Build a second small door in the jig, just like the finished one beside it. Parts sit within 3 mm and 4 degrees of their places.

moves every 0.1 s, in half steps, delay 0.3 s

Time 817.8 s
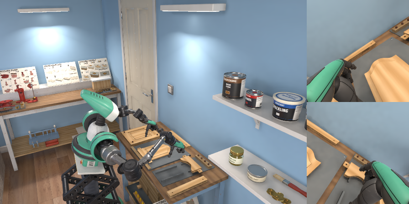C522 R536743597496600507589500545072t515488623i516606624m506543575r490540566l479539560e466713518 L493741663504600493413500451072t515512623i515394624m506456574r490460566l478461559e427718729

B499476498
B499487499
hold
hold
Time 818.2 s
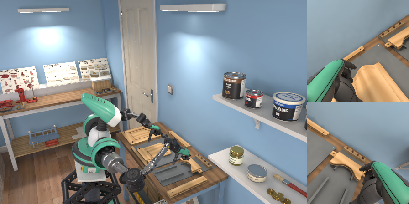C522 R541743580496600508590500544072t515488623i516606624m506543575r490540566l479539560e471713499 L499741647504600493412500452072t515512623i515394624m506456574r490460566l478461559e434718711

hold
hold
hold
hold
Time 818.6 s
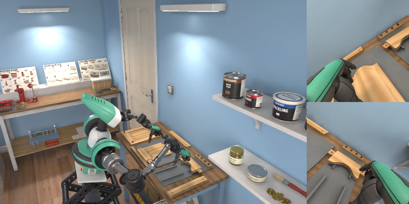C522 R542743577496600507590500544072t515488623i516606624m506543575r490540566l479539560e472713496 L500741644504600492412500452072t515512623i515394624m506456574r490460566l478461559e435718707

Ri501500500m500501508
Ri504500500m499510529
Ri507500500m499537546
Ri507501500m500559540
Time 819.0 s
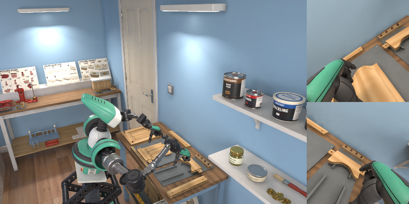C522 R542743577496600507590500544072t515488623i516606624m506543575r490540566l479539560e472713496 L500741644504600493412500452072t515512623i515394624m506456574r490460566l478461559e435718707

Rm501545521
Rm501527503
Rm501512499
hold
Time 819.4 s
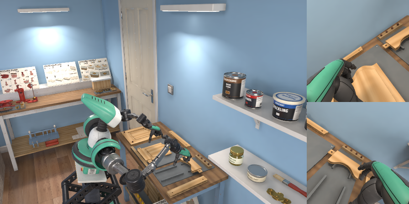C522 R542743577496600507590500544094t515488623i523606624m505588625r490540566l479539560e472713496 L500741644504600493412500452072t515512623i515394624m506456574r490460566l478461559e435718707

hold
Rm500501500
hold
Rt500505501i500496501m500498500
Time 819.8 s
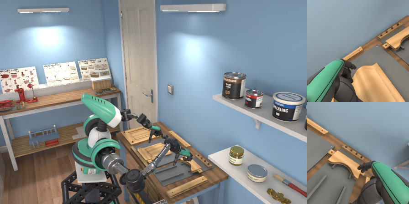C522 R542743577496600507590500544096t515488623i524606624m506606625r490540566l479539560e472713496 L500741644504600493412500452072t515512623i515394624m506456574r490460566l478461559e435718707

R501500502t500510501i500489501m500493500 L498500506
R506502508t500509501i500486501m500487500 L497500512
R512506518498500499500t500507500i500494500m500487500 L495502524498500499500
R518508524t500506500i500496500m500494500 L494504536496500499500
R523510529497500497500t500503500i500497500 L491504547494500500500
R526510534t500502500i500498500m500499500 L489504553494500500500
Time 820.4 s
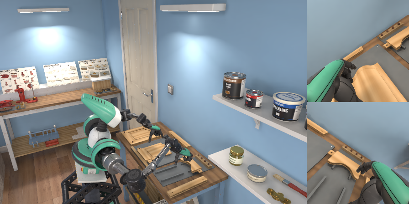C522 R543744578496600507590500544083t515497624i524594625m506597625r490540566l479539560e472713497 L499741646504600492412500452072t515512623i515394624m506456574r490460566l478461559e434718708

R527512537497500497500t500501500i500499500 L489504555494500500500
R527514537 L489504555494500500500
R528514535497500497500 L489504555494500500500
R528512535 L489504555494500498500e447500527
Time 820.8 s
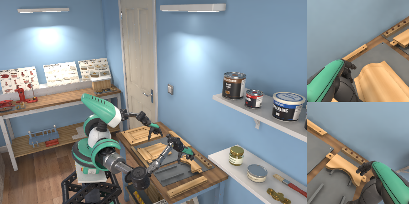C522 R548746585497600505590500544076t515501624i524591625m506593625r490540566l479539560e478714502 L498742656504599488412498452072t515512623i515394624m506456574r490460566l478461559e427720715

R527512537497500497500 L489504555494498498500
R527512537497500497500 L487504554494498500500
R528512535497500497500 L489504555494500500500
R526514534e519498536 L489506555494500500500
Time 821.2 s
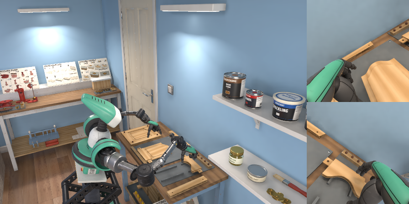C522 R555749592498600503590500544075t515502624i524591625m506592625r490540566l479539560e484715510 L496743668505599484412496452072t515512623i515394624m506456574r490460566l478461559e416722721

R522522527499500498500 L489506555494500498500
R516530517 L488504557494500498500
R510538509 L489504555494500500500
R507538504 L490502549
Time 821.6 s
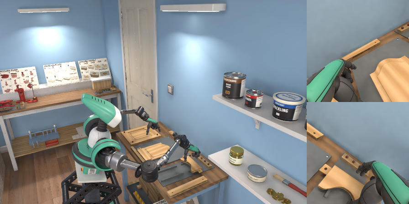C522 R561752599499600501590500545075t515502624i524591625m506592625r490540566l479539560e490715518 L494744679504598479412494452072t515512623i515394624m506456574r490460566l478461559e405722725

R504536501 L492502542496500499500
R502528501 L495502534496500499500
R500520500 L495502526
R500514500 L495502517498498499500
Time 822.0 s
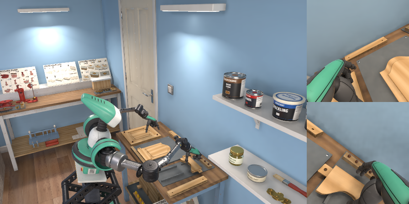C522 R563759601500600500589500545075t515502624i524591625m506592625r490540566l479539560e491718521 L492745690504597476412492453072t515512623i515394624m506456574r490460566l478461559e395722727

R498508499 L497500510
L499498504500500500500
hold
hold
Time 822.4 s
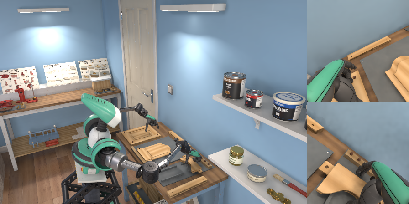C522 R563765601500600500590500545075t515502624i524591625m506592625r490540566l479539560e491720521 L491746696505596473413492452072t515512623i515394624m506456574r490460566l478461559e391722728

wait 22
R500496500t500504500i500497500m500498500
R500494500t500506500i500494500m500495500
Rt500506500i500494500m500495500
Rt500506500i500494500m500495500
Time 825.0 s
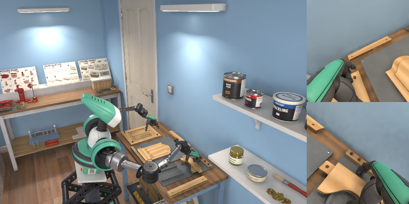C522 R563765601500600500590500545075t515502624i524591625m506592625r490540566l479539560e491720521 L491746696505596474412492452072t515512623i515394624m506456574r490460566l478461559e390721728

Rt500506500i500494500m500495500
Rt500505500i500495500m500495500
Rt500504500i500495500m500495500
Rt500504500i500495500m500495500
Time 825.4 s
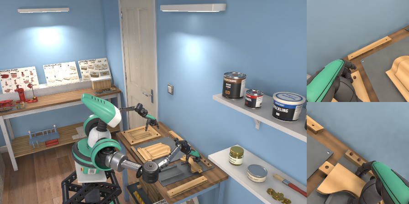C522 R563764601500600500590500545061t515509624i524584625m506586625r490540566l479539560e491720521 L491746696505596474412492452072t515512623i515394624m506456574r490460566l478461559e390721728

Rt500504500i500495500m500495500
R500498500t500504500i500495500m500495500
Rt500504500i500499500m500495500
Rt500504500i500501500m500495500
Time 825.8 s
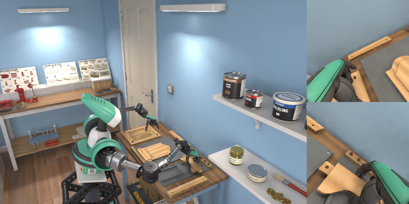C522 R563764601500600500590500545049t515514624i524577625m506579625r490540566l479539560e491720521 L491746696505596474412492452072t515512623i515394624m506456574r490460566l478461559e390721728

Rt500499500m500495500
Rt500506499i499496499m500497499
Rt501514498i499492499m500494498r500500497l500500497
Rt501522496i499489498m500492497l501500497
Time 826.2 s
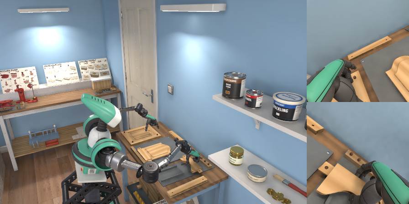C522 R563764601500600500590500545044t515517624i524576625m506575625r490540566l479539560e491720521 L491746696505596474412492452072t515512623i515394624m506456574r490460566l478461559e391721728

Rt501520496i499491499r500500497
R498494501t501520496i499490499m500490498r500500497l501501497
R498490501m500490497
R498486501i499489498r500500497
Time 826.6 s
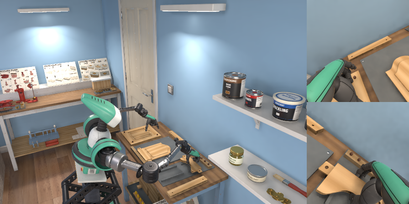C522 R563764601500600500590500545040t515519624i524574625m506574625r490540563l479539557e491720521 L491746696505596474412492452072t515512623i515394624m506456574r490460566l478461559e391721728

R498484501r500501497l500500498
R499484504
R499484504r500501497l500500498
R499486502
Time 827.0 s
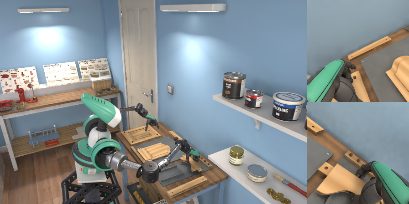C522 R563762602500600500590500544040t515519624i523574625m507574625r490540560l479540554e491719521 L491746696505596474412492452072t515512623i515394624m506456574r490460566l478461559e391721728

R498488501
Rr500501499l500501499
hold
hold
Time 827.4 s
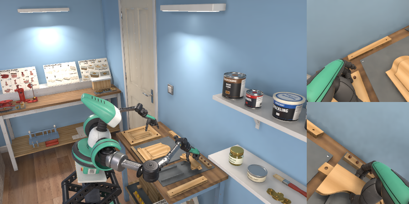C522 R563759602500600500590500545040t515519624i523573625m507574625r490541557l479540552e491718522 L491746696505596474412492452072t515512623i515394624m506456574r490460566l478461559e391721728

Rr500502499l500501499
hold
R497498503
R495498511
R490496522e506494510
R485496531502500499500
R480496542
